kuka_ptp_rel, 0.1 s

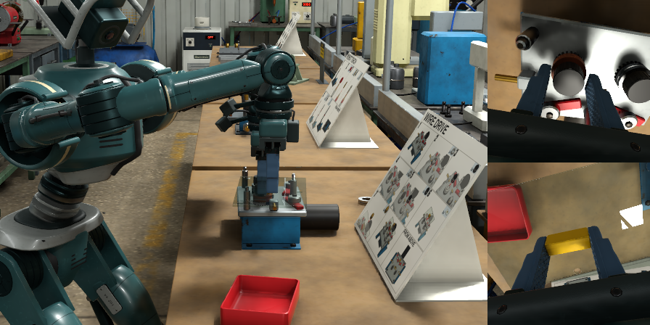R joints 106 29 -90 67 -80 103 -161, 558 -187 180, 0 0 -100, -36 93 0, 43. L joints 107 16 -97 89 -74 87 -87, 454 13 114, 0 0 -100, -36 93 0, 40. Torso joints 330. Base. Camera 1095 -1500 554, -40 89 -23, 91 41 1

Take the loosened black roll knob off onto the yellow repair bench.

R: PTP_REL {A1 0.07, A2 0.00, A3 0.02, A4 0.02, A5 0.03, A6 0.06, A7 0.02}
R: GRIP(33.3)
L: PTP_REL {A1 0.11, A2 0.06, A3 0.15, A4 0.09, A5 -0.04, A6 0.20, A7 -1.45}
L: GRIP(0.0)
